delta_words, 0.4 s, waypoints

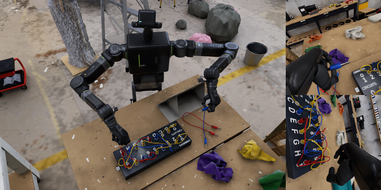R -164 1146 576, -16 91 -39, 93 0 -37, 17, tips 17 25 106, 17 69 108, 7 44 74, -10 40 66, -21 39 59. L 356 1064 755, -34 92 -22, -48 3 87, 2, tips 17 -34 106, 18 -58 108, 7 -45 62, -10 -43 56, -22 -42 51. Base. Camera 1365, -2 77 64, 100 3 0

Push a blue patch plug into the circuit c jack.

R right 0 open 1t500499501i500500500m500500500l500500500 L right 14 up 101 away 31 tipaway 1 cw 13 tipright 1 close 2t502484491i504517489m500500501r500500500l500500500
